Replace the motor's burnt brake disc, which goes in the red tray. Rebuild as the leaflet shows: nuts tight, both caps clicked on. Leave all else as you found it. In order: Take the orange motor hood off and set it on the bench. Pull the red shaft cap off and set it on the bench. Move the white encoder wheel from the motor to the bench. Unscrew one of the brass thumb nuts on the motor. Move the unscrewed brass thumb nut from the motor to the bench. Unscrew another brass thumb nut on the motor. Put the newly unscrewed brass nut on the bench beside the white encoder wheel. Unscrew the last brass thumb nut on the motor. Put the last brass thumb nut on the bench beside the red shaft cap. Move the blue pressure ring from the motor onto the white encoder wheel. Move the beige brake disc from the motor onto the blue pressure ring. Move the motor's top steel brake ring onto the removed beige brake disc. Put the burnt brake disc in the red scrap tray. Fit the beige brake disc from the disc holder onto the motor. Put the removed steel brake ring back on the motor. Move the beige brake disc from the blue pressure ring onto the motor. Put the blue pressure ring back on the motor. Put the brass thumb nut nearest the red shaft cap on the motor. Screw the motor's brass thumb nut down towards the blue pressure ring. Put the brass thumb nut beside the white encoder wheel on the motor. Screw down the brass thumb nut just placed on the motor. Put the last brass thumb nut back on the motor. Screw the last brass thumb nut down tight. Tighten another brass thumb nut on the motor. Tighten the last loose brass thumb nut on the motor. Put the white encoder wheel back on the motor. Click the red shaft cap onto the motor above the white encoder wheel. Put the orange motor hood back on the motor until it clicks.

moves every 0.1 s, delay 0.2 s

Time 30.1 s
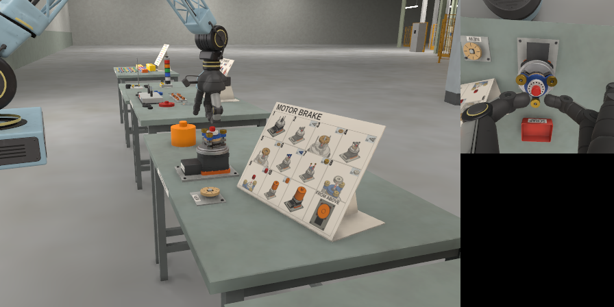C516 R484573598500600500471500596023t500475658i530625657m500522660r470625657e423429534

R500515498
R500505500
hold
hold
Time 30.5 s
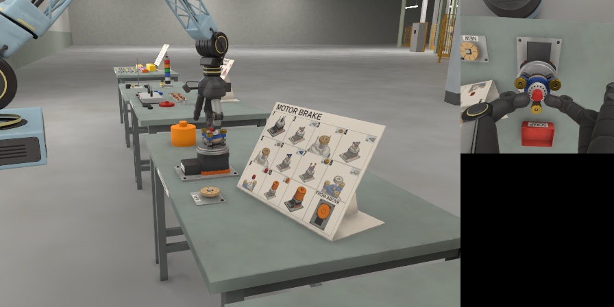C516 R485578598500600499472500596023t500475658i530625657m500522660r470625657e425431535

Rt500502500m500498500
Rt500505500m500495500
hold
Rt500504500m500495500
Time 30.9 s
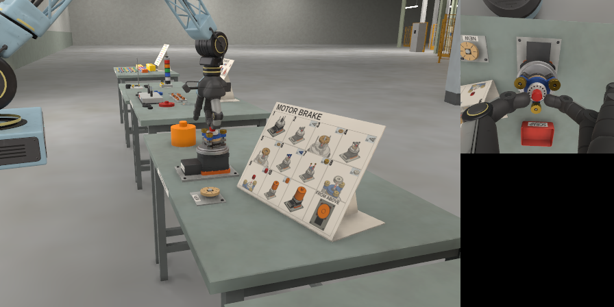C516 R484578598500600500472500596020t500477658i530625657m500521660r470625657e425431536

Rt500503500m500495500
Rt500503500m500495500
Rt500499500m500499500
Rt500505496i500497502m500490494r500497502
Rt500511492i500494505m500480487r500494505
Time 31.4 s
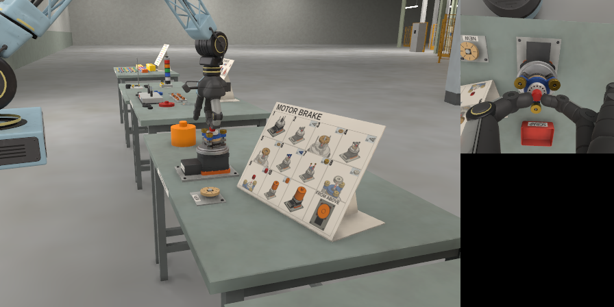C516 R484577598500600500472500596012t500480659i530625657m500516661r470625657e425431536

Rt500516490i500493506m500474482r500493506
Ri500492506r500492506
Rt500518490i500492506m500472482r500492506
Ri500492506r500492506
Ri500492505r500492505
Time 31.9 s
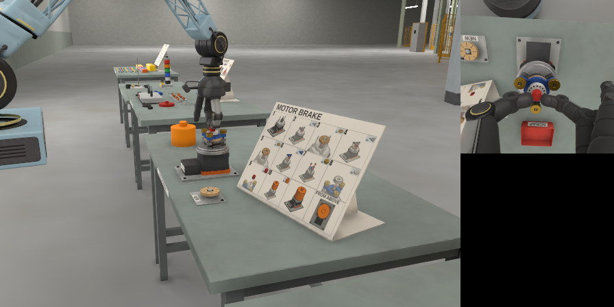C516 R484578598500600500472500596012t500480658i530618663m500516660r470618663e425431536

Rt500517489i500492505m500472481r500492505
Ri500492505r500492505
R500499499i500492505r500492505
Ri500492505r500492505
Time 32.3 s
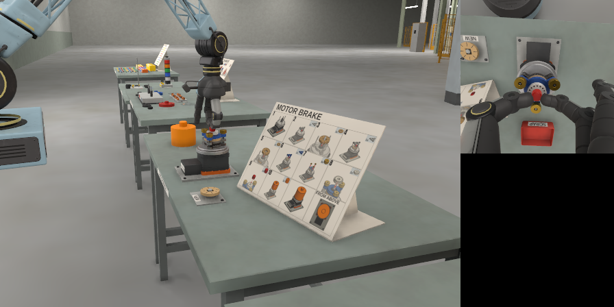C516 R484577598500600500472500596012t500481658i530608670m500516661r470607670e425431536

R501497499
hold
R501495499i500499500r500499500
R501494499
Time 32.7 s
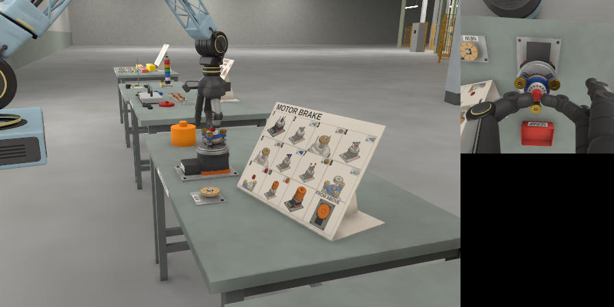C516 R484577598500600500471500596011t500481658i530599675m500516661r470599675e425431535

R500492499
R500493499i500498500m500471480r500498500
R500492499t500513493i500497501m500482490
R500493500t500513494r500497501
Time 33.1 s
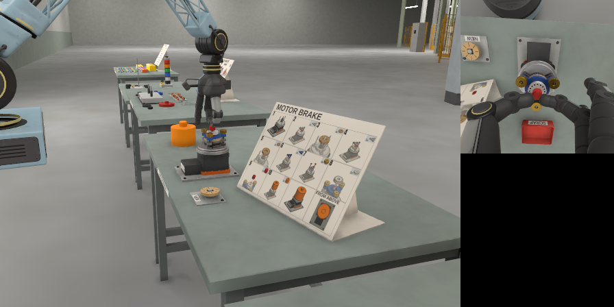C516 R485575598500600500472500596000t500487655i530598675m500504654r470597675e424430535

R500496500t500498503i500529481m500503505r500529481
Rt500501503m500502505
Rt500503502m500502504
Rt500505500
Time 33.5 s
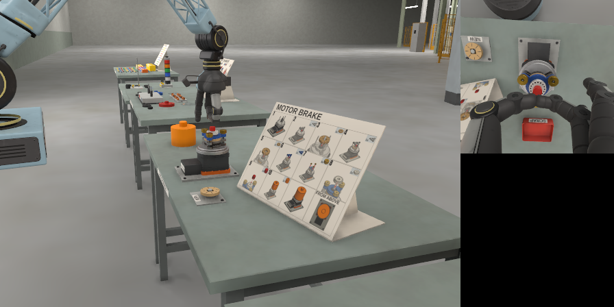C516 R485573598500600500472500596000t500487656i530601673m500505656r470600673e423429534

Rt500502498m500497498
Rt500498499m500501499
Rt500492500m500509500
Rt500488501m500515500
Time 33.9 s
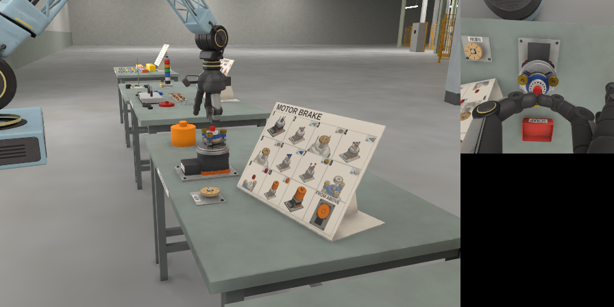C516 R485573598500600500472500596000t500487659i530624657m500507660r470624657e423429534

Rt500490500
Rm500508500
Rt500497499
hold
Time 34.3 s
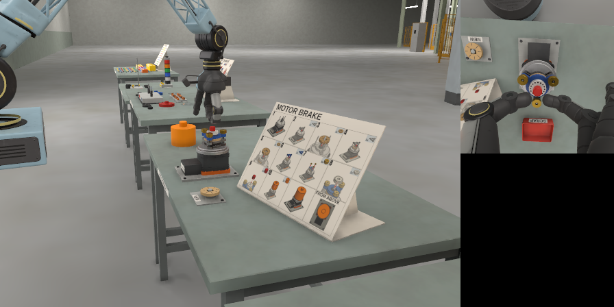C516 R485573598500600500472500596020t500477659i530624657m500521660r470624657e423429534

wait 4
R500509500
R500516500
R500515500
hold
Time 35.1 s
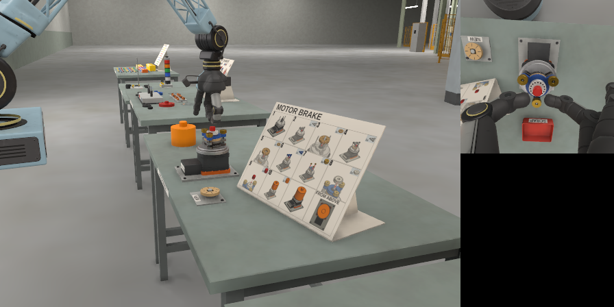C516 R485574598500600500472500596023t500475658i530624657m500522660r470624657e423430534

hold
hold
Rt500503500m500499500
Rt500507500m500495500
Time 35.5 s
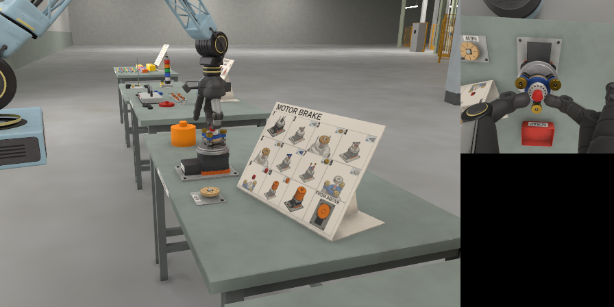C516 R485577598500600500472500596023t500475658i530624657m500522660r470624657e425431535

Rt500506500
R500499500m500495500
Rt500503500m500495500
Rm500495500
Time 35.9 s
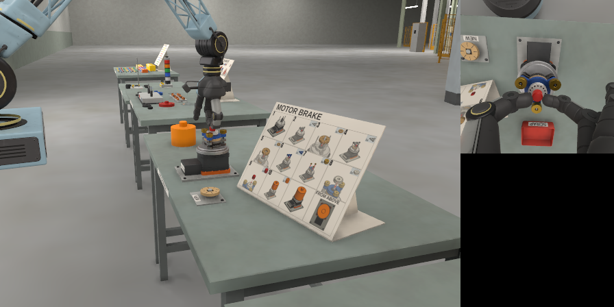C516 R485577598500600500472500596014t500481658i530624657m500518660r470624657e425431535

Rt500501499m500496498
Rt500507495i500495504m500486492r500496504
Rt500513491i500493506m500477485r500493506
Rt500516489i500492506m500474482r500493506
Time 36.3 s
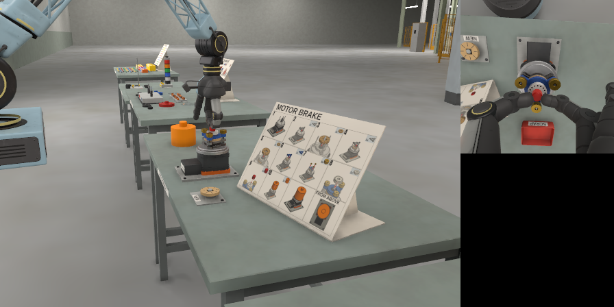C516 R485577598500600500472500596012t500481658i530624657m500516661r470624657e425431535

Rt500518489i500492506m500472482r500492506
Ri500492506r500492506
Ri500492505r500492506
Ri500492505r500492505
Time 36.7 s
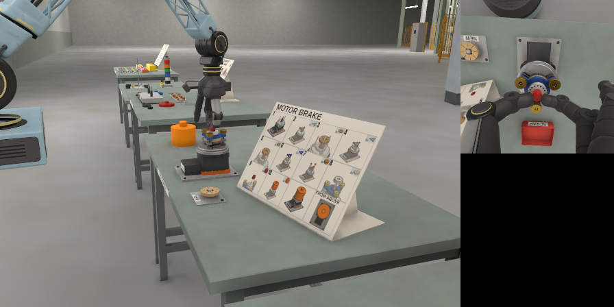C516 R484577598500600500472500596011t500481658i530615664m500516660r470616664e425431535

Ri500492505m500472481r500492505
Ri500492505r500492505
R500500499i500492504r500492505
R500499499i500491504r500493504
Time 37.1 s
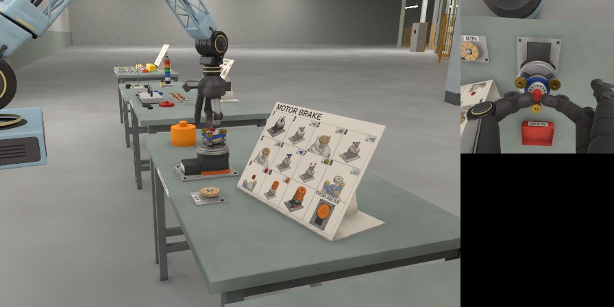C516 R484577598500600500472500596011t500481659i530605671m500516661r470606671e425431535

R500498499
R500497499
R500496500
R500495500
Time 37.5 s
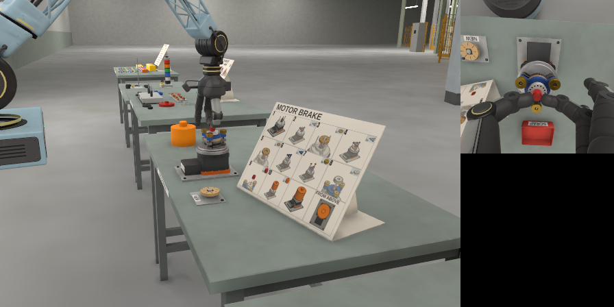C516 R484577598500600500472500596011t500482659i530596675m500516661r470599675e424431535

R500494500
R500493500
R500493500
R501494500
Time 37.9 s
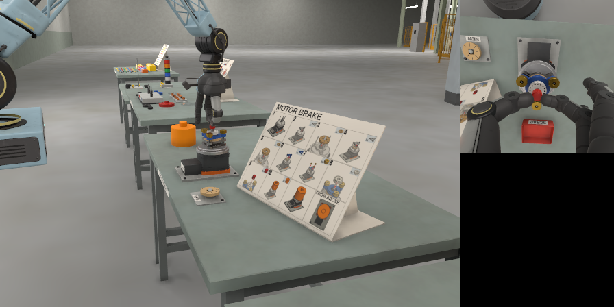C516 R484575598500600500472500596011t500481659i530596675m500516661r470598675e424430535

R501496499
hold
hold
hold
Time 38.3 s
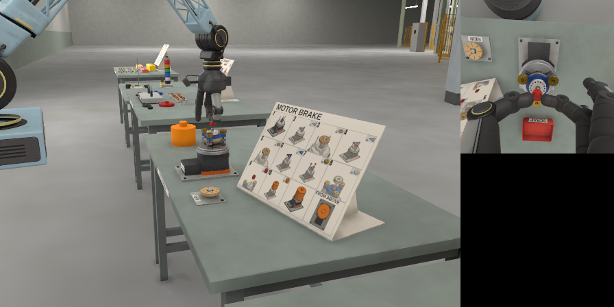C516 R485573598500600500472500596011t500481659i530596675m500516661r470598675e423429534

R509496505
R521494512
R538502521
R549514528
R553525530e535545527
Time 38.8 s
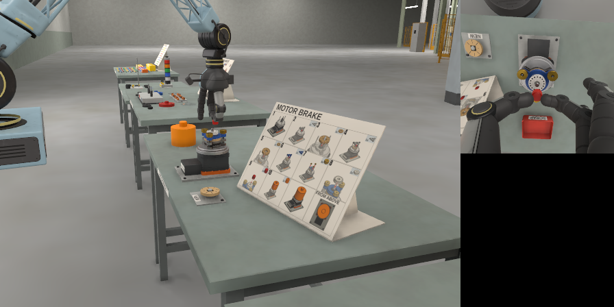C516 R490571601500600500471500596011t500481659i530595675m500516660r470598675e427434536

R551531529e534549527
R546538526e529552529
R543546525501500499500e522555534
R535553522e518556533
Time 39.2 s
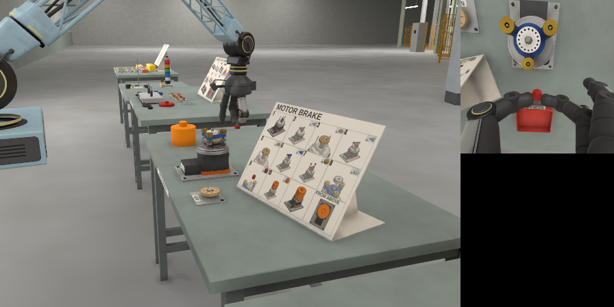C516 R512581612499600499472501596011t500481659i530595675m500516660r470598675e442454547

R528556519e518555526
R518553511
R510545506
R503532503
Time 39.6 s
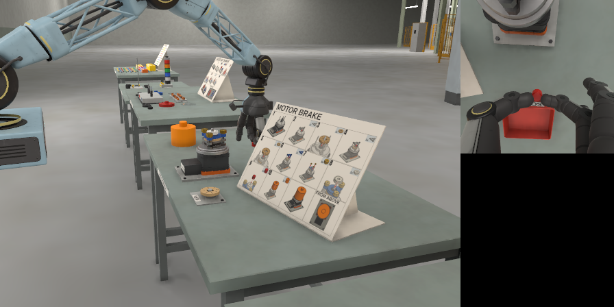C516 R524600619498600499472501596011t500481659i530595675m500516660r470598675e448472556

R500521501
R500511500
hold
hold
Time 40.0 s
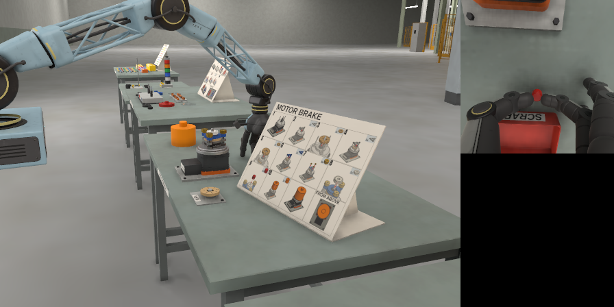C516 R527614621499600499472500596011t500481659i530595675m500516660r470598675e452483559

hold
Rt500515490i500499501m500476485
Rt500507496m500489495
R499501500t500499500i500499500m500499500r500500501
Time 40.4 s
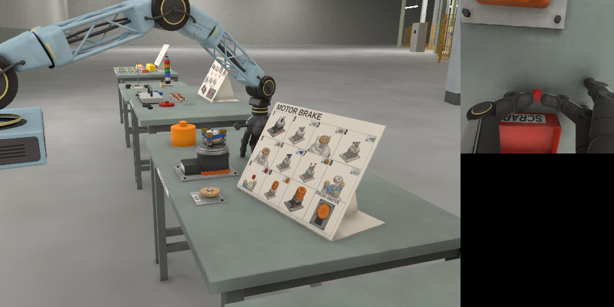C516 R527615621500600501471499596011t500481659i530596675m500516660r470599675e452483558

Ri500500499m500501500r500501500
Rt500499500
Rt500498500m500502500r500499500
Rt500497500i500501500m500503500r500501499
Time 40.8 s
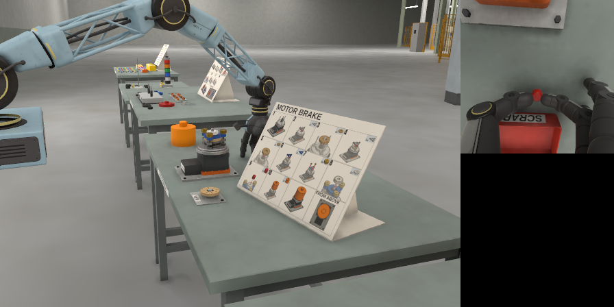C516 R527615621500600501471499596012t500481659i530596675m500516661r470601675e452483559

Rt500494500i500504499m500506500r500505497
Ri500513494r500517489
Rt500497499i500519489r500522484
Rt500501499i500516490m500499499r500525480
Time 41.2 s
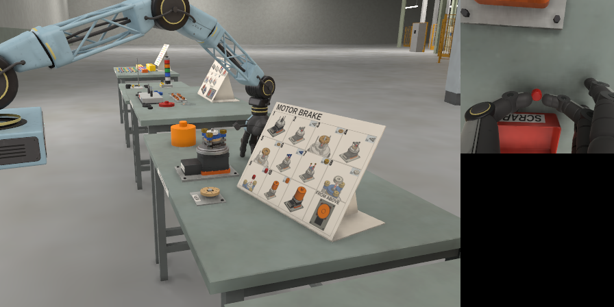C516 R527615621500600501471499596020t500477659i530599674m500520661r470600675e452483559

R499490499t500499499i500513491m500501499r500513489
R499475498t500495500i500509493m500505500r500506495
R494457492t500491500i500508494m500509500e494467484
R486445484t500491500m500509500e490452475
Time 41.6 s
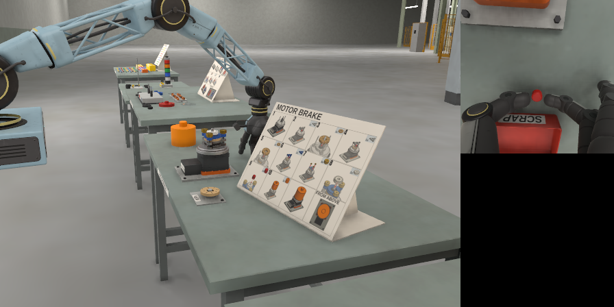C516 R527614621500600500472500596022t500476658i530617663m500522660r470618662e452482559

R477442475r500505496e487442466
R467446470e488442456
R459454469r500505496e487445452
R452461469r500504496e478448460
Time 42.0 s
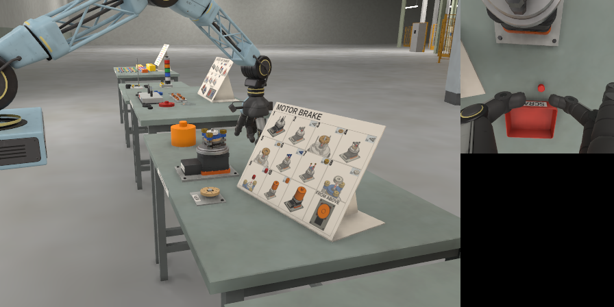C516 R522594615501600500472500596040t500467658i530625657m500531660r470619662e447464550

R446468472r500503497
R443476475
R448484480
R461495487
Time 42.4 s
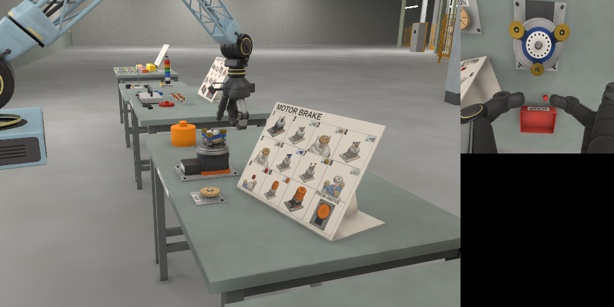C516 R503578603501600500472500596043t500466657i530625657m500532660r470623658e438442534

R475503494
R489505498
hold
hold
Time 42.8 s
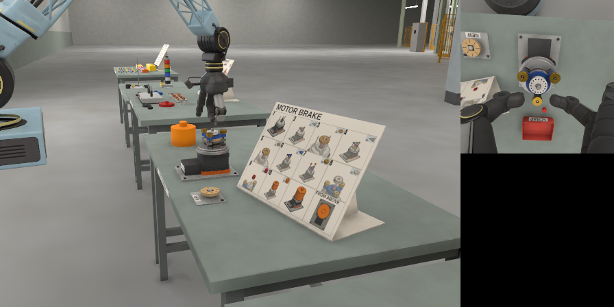C516 R486575598501600500471500596043t500466658i530625657m500532660r470624657e428431530

hold
R500507500
R499514499
R500516499
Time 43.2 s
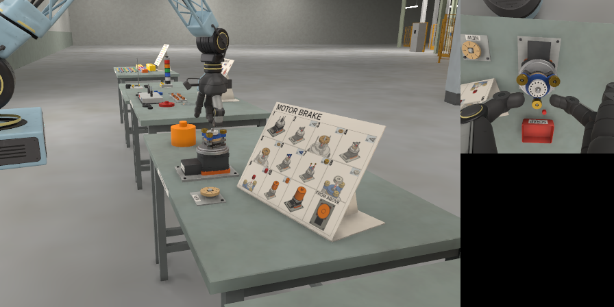C516 R485575598500600500472500596043t500466658i530625657m500532660r470624657e428431530

R500512500
R500506501
hold
R500500500
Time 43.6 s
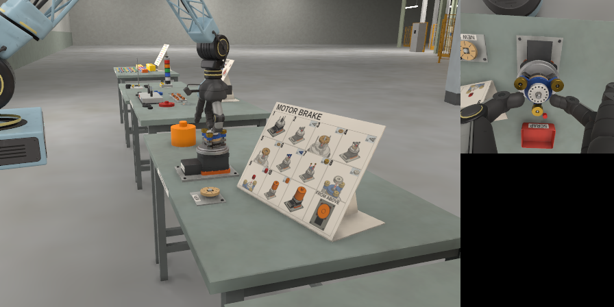C516 R485580598500600500472500596043t500466658i530625657m500532660r470624657e430434531

hold
Rt500503500m500498500
R500500500t500506500m500495500
hold
R500501501t500505500m500495500
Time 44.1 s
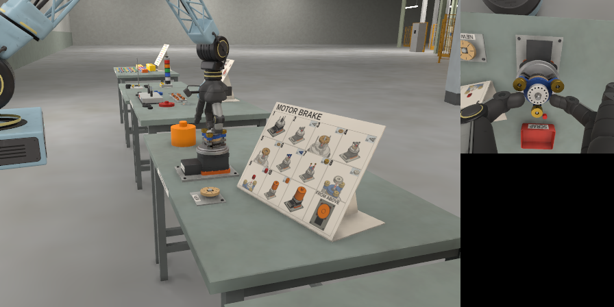C516 R485581598500600500472500596041t500467658i530625657m500531660r470624657e430434532

Rm500495500
R500500500t500503500m500495500
Rt500499500m500498499
Rt500501498i500497502m500494497r500495504
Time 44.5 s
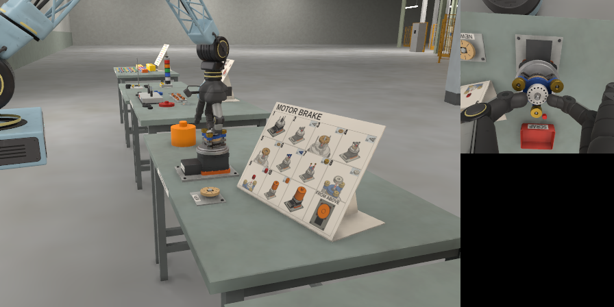C516 R485581598500600500472500596032t500471658i530625657m500526660r470624657e431434532

Rt500504497i500493506m500491495r500493506
Ri500492506m500491496r500493506
Rt500506498i500492506m500489496r500492506
Ri500492506r500492506
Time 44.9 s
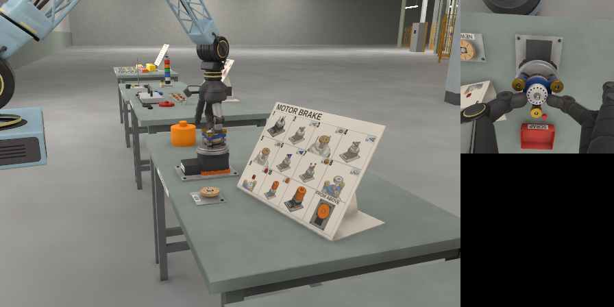C516 R485581598500600500472500596032t500471658i530620661m500526660r470620661e431434532

R500499499i500492505r500492506
R500492499i500492505r500492505
R500485499i500492505r500492505
R500480500i500492505r500492505
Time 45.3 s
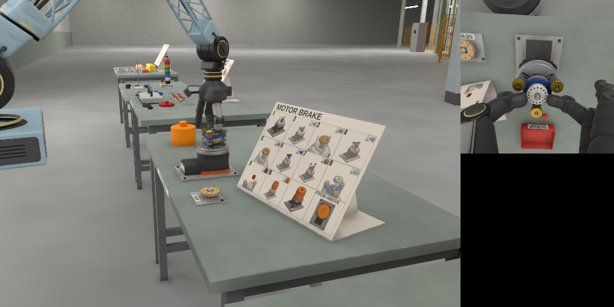C516 R485581598500600500472500596031t500471658i530610668m500526661r470611668e431434532

R500482500i500492505r500492505
R500489500i500492504
hold
hold
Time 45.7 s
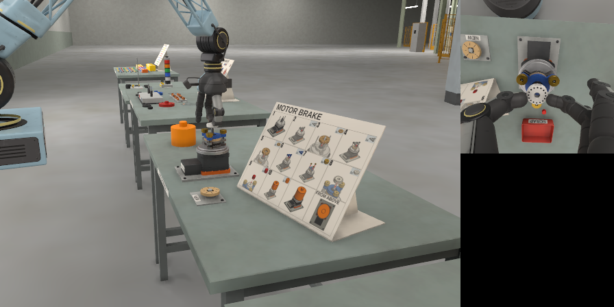C516 R485574598500600500472500596031t500471658i530601674m500526661r470601674e428431530

Ri500497501
R500499502
R494496514
R487493531
R479494549
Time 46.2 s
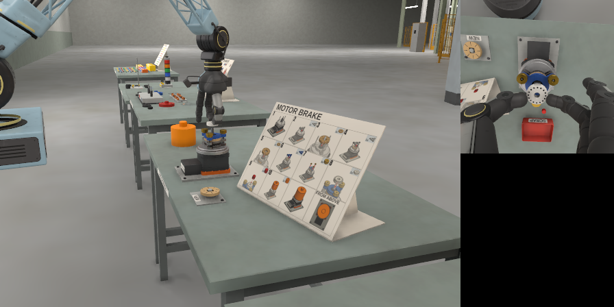C516 R485573600500600500472500596031t500471658i530595676m500526661r470599675e427431530

R476499560
R473513563
R473526560
R476543551
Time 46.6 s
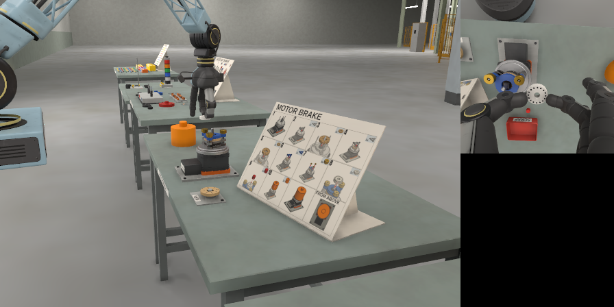C516 R477572619500600500472500596031t500471658i530595676m500526661r470599675e426434539

R481554541
R488563529
R493564519
R497558509
